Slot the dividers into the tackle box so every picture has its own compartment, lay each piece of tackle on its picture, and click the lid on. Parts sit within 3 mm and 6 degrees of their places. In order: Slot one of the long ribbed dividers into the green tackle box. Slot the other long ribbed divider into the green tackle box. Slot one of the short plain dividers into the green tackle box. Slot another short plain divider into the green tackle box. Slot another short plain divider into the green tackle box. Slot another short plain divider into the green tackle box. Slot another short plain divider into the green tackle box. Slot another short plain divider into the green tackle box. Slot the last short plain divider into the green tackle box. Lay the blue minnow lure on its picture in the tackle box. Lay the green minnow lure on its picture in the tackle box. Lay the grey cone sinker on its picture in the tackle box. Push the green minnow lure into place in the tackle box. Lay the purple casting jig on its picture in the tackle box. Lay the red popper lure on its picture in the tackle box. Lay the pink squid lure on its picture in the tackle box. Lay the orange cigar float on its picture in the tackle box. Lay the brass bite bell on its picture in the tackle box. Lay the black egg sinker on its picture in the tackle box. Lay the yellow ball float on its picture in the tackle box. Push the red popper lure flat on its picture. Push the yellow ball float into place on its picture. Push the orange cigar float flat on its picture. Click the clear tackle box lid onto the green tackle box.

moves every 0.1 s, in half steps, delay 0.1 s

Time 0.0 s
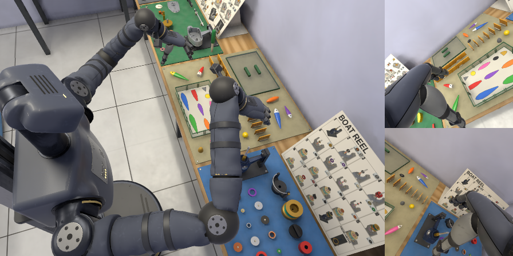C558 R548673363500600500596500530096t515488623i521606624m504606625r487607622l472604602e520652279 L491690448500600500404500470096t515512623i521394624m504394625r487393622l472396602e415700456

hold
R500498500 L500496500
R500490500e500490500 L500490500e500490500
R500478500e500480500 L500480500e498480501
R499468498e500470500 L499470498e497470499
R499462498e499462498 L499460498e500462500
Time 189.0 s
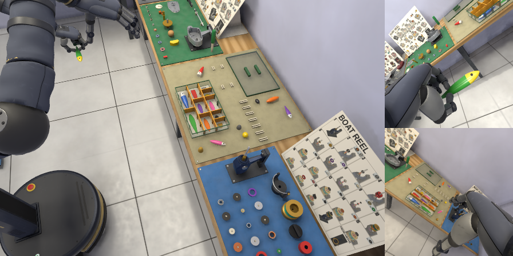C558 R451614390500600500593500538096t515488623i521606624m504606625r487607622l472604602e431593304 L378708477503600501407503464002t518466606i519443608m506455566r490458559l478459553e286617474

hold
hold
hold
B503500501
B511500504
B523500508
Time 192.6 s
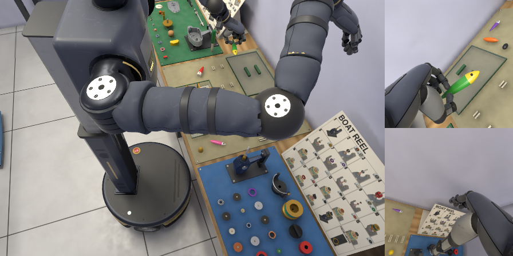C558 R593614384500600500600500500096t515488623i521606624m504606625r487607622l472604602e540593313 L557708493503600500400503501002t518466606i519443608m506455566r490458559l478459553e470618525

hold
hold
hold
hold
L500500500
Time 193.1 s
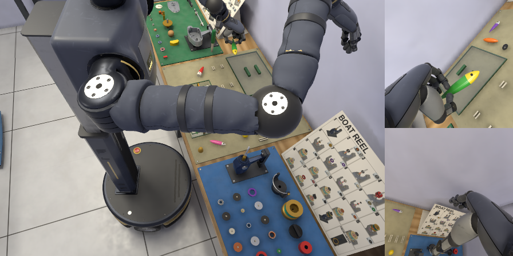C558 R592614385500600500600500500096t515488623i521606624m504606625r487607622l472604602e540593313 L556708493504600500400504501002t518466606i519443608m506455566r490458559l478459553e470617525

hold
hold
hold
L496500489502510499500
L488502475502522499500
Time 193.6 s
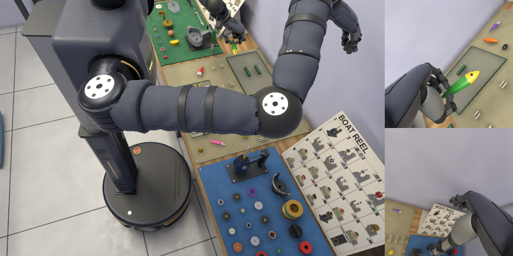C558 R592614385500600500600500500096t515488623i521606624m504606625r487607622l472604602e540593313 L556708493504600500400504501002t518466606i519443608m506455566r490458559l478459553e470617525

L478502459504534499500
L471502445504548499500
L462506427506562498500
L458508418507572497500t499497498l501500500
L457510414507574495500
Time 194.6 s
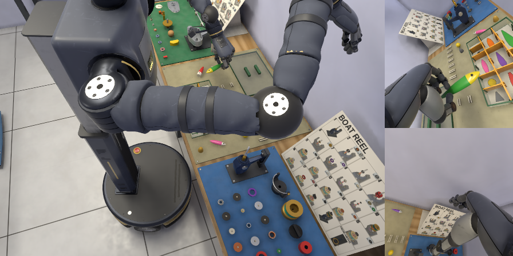C558 R592614385500600500600500500096t515488623i521606624m504606625r487607622l472604602e540593313 L538712458512599502453504588002t518466606i519442608m506455565r490457558l478459552e474621524

L455518415500578494500e553532482
L455518416499576492500e560532477
L458518418499576492500e563540470
L458520418497578493500e569546461
L458520418495578493500
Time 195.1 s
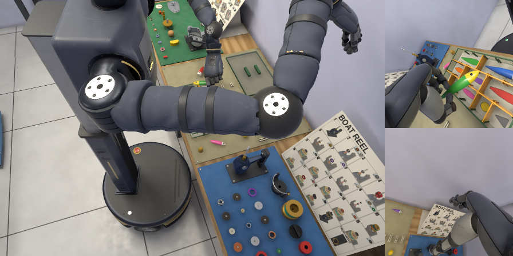C558 R592614385500600500600500500096t515488623i521606624m504606625r487607622l472604602e540593313 L527716435518598492523504597002t518466606i518442608m506455563r490457556l478459551e489630519

L458522418495576493500
L458524418496576495500
L459524419494574496500
L465520430494566496500
L472518442495554498500e555530432
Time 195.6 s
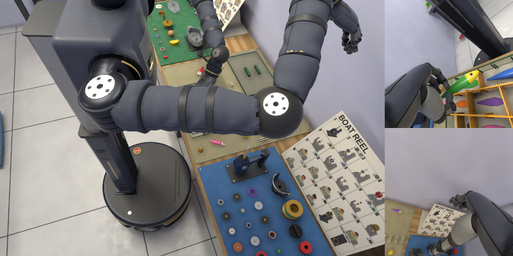C558 R592614385500600500600500500096t515488623i521606624m504606625r487607622l472604602e540593313 L515722413511596476581505558002t518466606i518442608m506455563r490457556l478459551e508643503

L481514460496538500500e541518446
L488508475497524499500t500495497
L493504488500512500500t500495498i501506497
L496502495500504500500t500498499i501504498
L500500500m500500501r500500501l500500501
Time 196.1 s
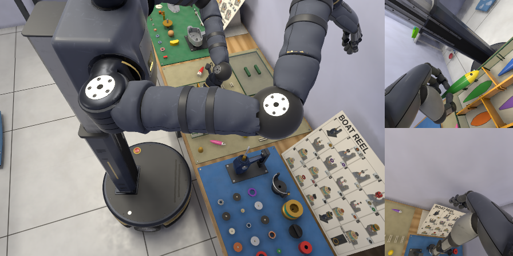C558 R592614385500600500600500500096t515488623i521606624m504606625r487607622l472604602e540593313 L510726402504595470596505529002t518466606i518443608m506455563r490457556l478459551e518648490

Lm500500502
Lr500500502
hold
L499502498495500498500
L499506496483500494500m500500501r500501501l501501501
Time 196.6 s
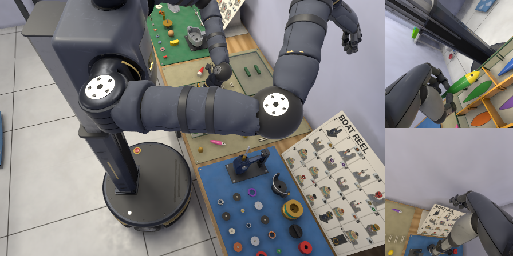C558 R592614385500600500600500500096t515488623i521606624m504606625r487607622l472604602e540593313 L510726402504595470596505529002t518466606i519443608m506455565r490457558l478459552e518648490

L499514496471502492500
L497524499462502489500t500496498
L497534499464502490500
L497540499i501504498
L499538498495500498500
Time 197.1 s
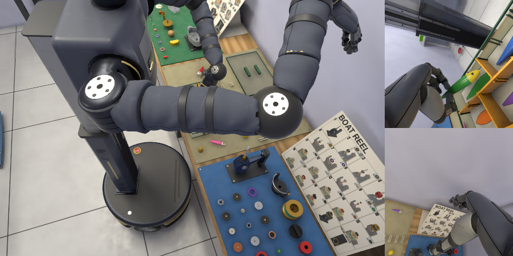C558 R592614385500600500600500500096t515488623i521606624m504606625r487607622l472604602e540593313 L510731401510583446596505526002t518466606i519443608m506455565r490458559l479460553e508654496

L501532497
L500526500500500500500i500504498
L498516501
L500508500
hold
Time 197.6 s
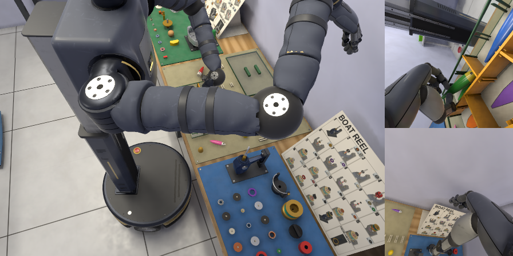C558 R592614385500600500600500500096t515488623i521606624m504606625r487607622l472604602e540593313 L510738401510583445596505526002t517466606i518443608m506455566r490458559l479460553e506658494

hold
hold
Lt500498499i500502499
Lt500499500i500501500
Lt500502500i500499500
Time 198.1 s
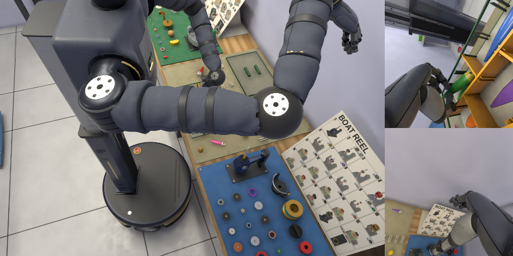C558 R592614385500600500600500500096t515488623i521606624m504606625r487607622l472604602e540593313 L510739400510583445596505526002t517466606i518443608m506455566r490458559l479460553e507658493

Lt500503500i500497500
Lt500505501i499496499
Lt500503500i499494500m500501503r500500502l500500502
Lt500501500m500501505r500502503
Lm500500506r500502504
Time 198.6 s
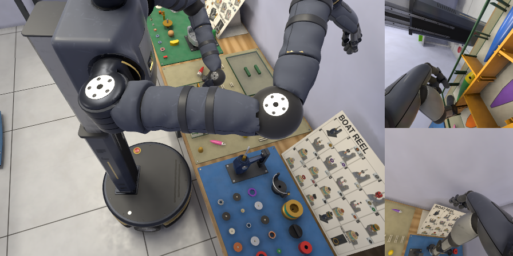C558 R592614385500600500600500500096t515488623i521606624m504606625r487607622l472604602e540593313 L510739400510583445596505526009t517471607i518437608m506456567r490459560l479460554e506658493

Lm500500505r500502503l500500502
Lm500500504r500500502
L498496501m500500502r500500502
L498488501m500500501l500500502
L500476500r500500502e507484508
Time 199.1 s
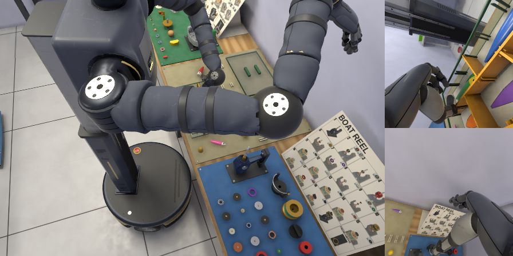C558 R592614385500600500600500500096t515488623i521606624m504606625r487607622l472604602e540593313 L510738401510583445596505526009t517470607i517436608m507456574r490460564l478460556e506658494

L500462500e509478512
L500462500r500499501l501501502e507478512
L502474499e503488507
L499488498l500501501
hold
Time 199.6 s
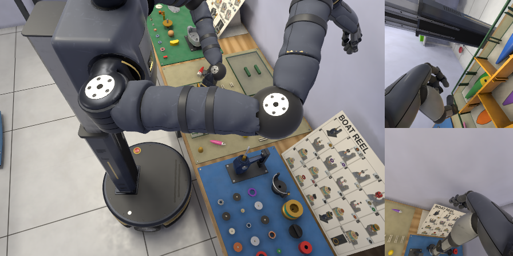C558 R592614385500600500600500500096t515488623i521606624m504606625r487607622l472604602e540593313 L510730401511583445596505526009t517470607i517436608m507456574r490460566l479461559e508654496

L500498500
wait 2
Lt500500501i500499501
Lt501506508i499492509
Lt501520516i497477516
Lt500533516i498469514m500500501
Lt500533509i499469506
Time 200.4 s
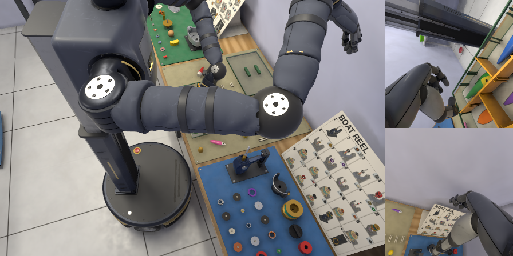C558 R592614385500600500600500500096t515488623i521606624m504606625r487607622l472604602e540593313 L510730401510583445596505526021t518477615i516426618m507456574r490460566l478461559e508653496

Lt498524501
Lt497511498i500492498
hold
Li500498499
hold
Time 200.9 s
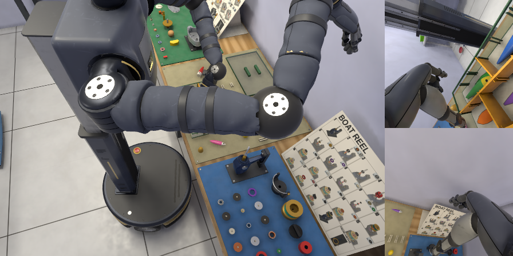C558 R592614385500600500600500500096t515488623i521606624m504606625r487607622l472604602e540593313 L510730401510583445596505526069t516511623i515398625m507456575r490460566l478461559e508653496

Lt500501500
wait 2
L506498500503490501500t500485501i500507500
L513498499505478502500t500483501i500511500
L521496499508464503500t500484501
L529494498510452505500t500487500i500510499
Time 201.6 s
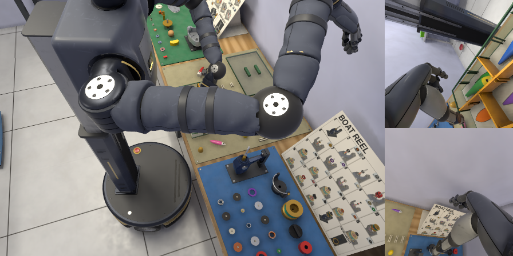C558 R592614385500600500600500500096t515488623i521606624m504606625r487607622l472604602e540593313 L511730401514584448594505533055t515501624i515405626m507456575r490460566l478461559e507653497

L540494498511440507500t500486500i500512500
L548494497512430508500t500487500i500513500e501482513
L550494496511426513500t500489500i500513500e497490510
L547492495509426514500t500491500i500512500e470522505
L547494495508426514500t500492500i500511500e447550501
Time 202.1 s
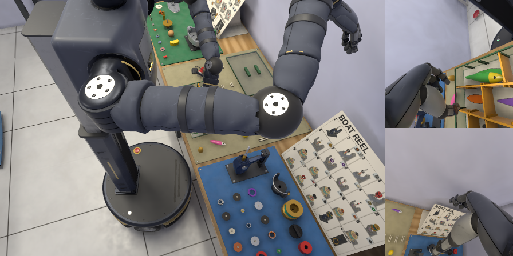C558 R592614385500600500600500500096t515488623i521606624m504606625r487607622l472604602e540593313 L525728401531591473556505583025t515481624i515425625m507456575r490460566l478461559e504652501

L551498498508424516500t500493500i500504500e448556492
L555498498505422518500t500498500i500503500
L557498498502422516500t500501500
L556500500500422517500t501496499i501508499m500500499r500500499
L556500500498422518500t500498500i500501500m499500500r499500500
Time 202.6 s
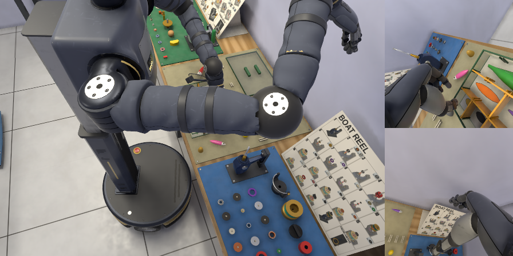C558 R592614385500600500600500500096t515488623i521606624m504606625r487607622l472604602e540593313 L537728401527596496496505600015t515474624i515432625m507456575r490460566l478461559e494664497

L556500500496422517500t501493499i501506499m500500499
L555500503493422515500t499500501i499497501m500500501r500500501
L555500503490422514500
L555502503490424512500
L546502504490432508500t500501500i500499500
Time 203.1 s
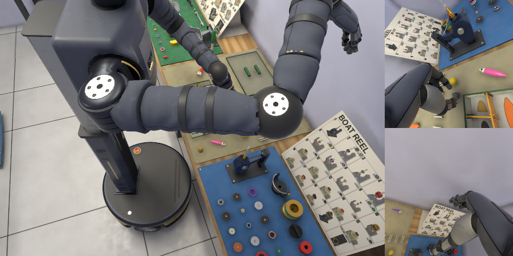C558 R592614385500600500600500500096t515488623i521606624m504606625r487607622l472604602e540593313 L552727401511599503431505572011t515471625i515435626m506457575r490460566l478461559e486678484

L537502503491444505500m500500499
L527502503493460505500
L516502503495474504500
L507500502498486501500
hold
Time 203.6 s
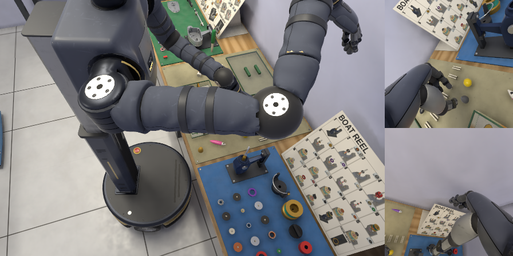C558 R592614385500600500600500500096t515488623i521606624m504606625r487607622l472604602e540593313 L561728402504600498406504533012t515472625i515434626m507456574r490460566l478461559e482685471

hold
L497514499
L496530500501502502500
L496544501
L498548501
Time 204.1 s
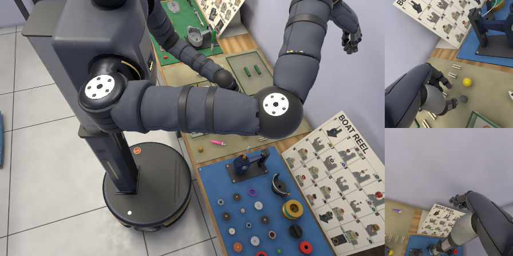C558 R592614385500600500600500500096t515488623i521606624m504606625r487607622l472604602e540593313 L561731402504600499405504532012t515472625i515434626m507456574r490460566l478461559e482686470

L500544500
L500536500
L500524500
L498514501
L500506500
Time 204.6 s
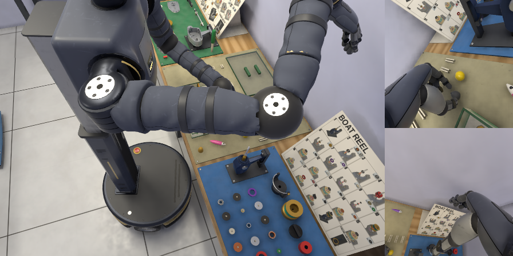C558 R592614385500600500600500500096t515488623i521606624m504606625r487607622l472604602e540593313 L561741402504600499406504533012t515472625i515434626m507456574r490460566l478461559e480687468

hold
hold
hold
Lt500494500i500505500
hold
Li500506500
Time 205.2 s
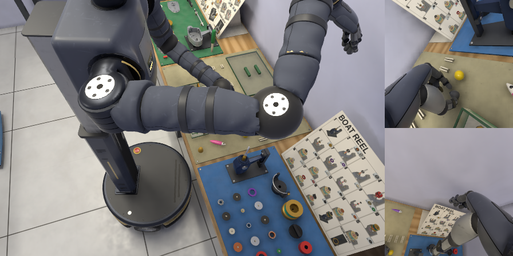C558 R592614385500600500600500500096t515488623i521606624m504606625r487607622l472604602e540593313 L561742402504600499406504533009t515470625i515436626m507456574r490460566l478461559e480687468

Lt500495500i501506500
Lt500495500i501506500
Lt500495500i501506500
Lt500498499i500503499
Lt501494497i501507497m500500499r500500499l501500499
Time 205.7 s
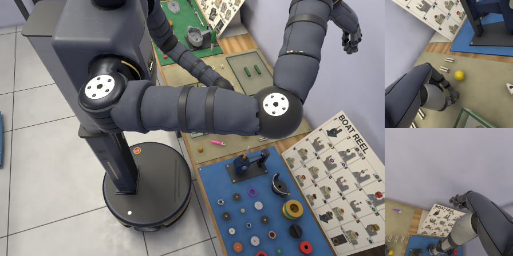C558 R592614385500600500600500500096t515488623i521606624m504606625r487607622l472604602e540593313 L561742402504600499406504533000t515465625i516442626m507457574r490460566l478461559e480687468

Lt501489496i501511496m500500497r500500497l501500497
Lt501488496i502511496
Lm500500497r500500497
Lm500500497r500500497l501499498
Lm500500497l501499498
Lm500500497r500500497l500499498
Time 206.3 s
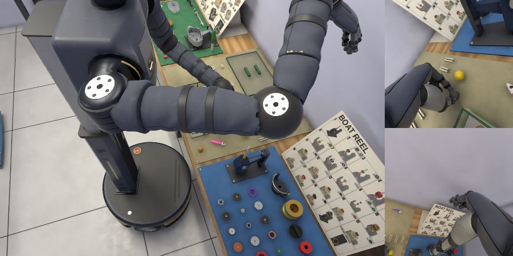C558 R592614385500600500600500500096t515488623i521606624m504606625r487607622l472604602e540593313 L561742402504600499406504533000t515464624i516444625m507456569r490460562l479460555e480687468

hold
Lm500500497r500500497l500500498
hold
Lt502489497m500500497r500499497l500499498
hold
L500498500
L500494500m500499498r499499499l500499499
L500490500
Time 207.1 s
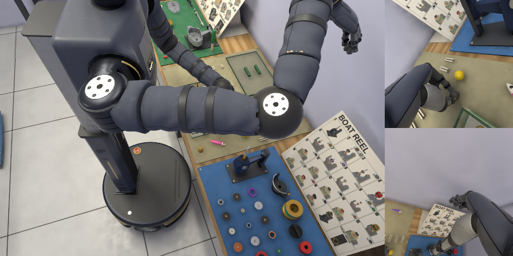C558 R592614385500600500600500500096t515488623i521606624m504606625r487607622l472604602e540593313 L560742402504600499406504533000t515464624i516444625m507456564r491459557l479459552e480687468

L498486501
L498484501t501491497r500498499
L500482500t500496499
L502484499t500494498i501506498
Lt499499502i499500502m499501512r500503510l501503509
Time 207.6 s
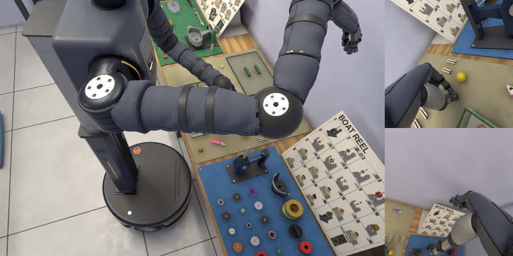C558 R592614385500600500600500500096t515488623i521606624m504606625r487607622l472604602e540593313 L560738402504600499406504533000t516459623i517449624m507455563r490457556l478458551e480687469

L500498500t500498501
Li500502500
L500498500t500500499i500501499m500500503r500500502l500500502
L500492500t500505499i499495500r500500501
L500484500t500511500i498483502
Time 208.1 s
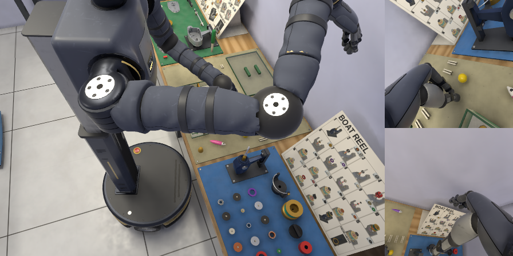C558 R592614385500600500600500500096t515488623i521606624m504606625r487607622l472604602e540593313 L560737402504600499406504533000t515462625i517450625m506456574r490460565l479461560e480686469

L500472500t500514500i498479501
L500466500i498480500
L500464500
L500468500i500498498
L500476500
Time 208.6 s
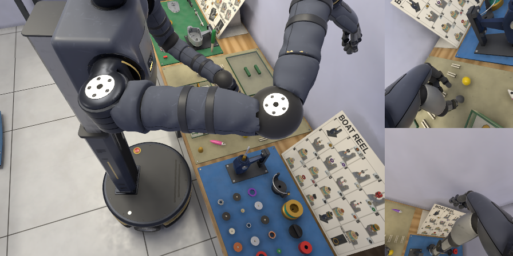C558 R592614385500600500600500500096t515488623i521606624m504606625r487607622l472604602e540593313 L560730402504600499406504533018t515475625i515429626m506457574r490460566l479461560e481686470

L500484500
hold
hold
hold
Li500499501
Lt500506501i499493502
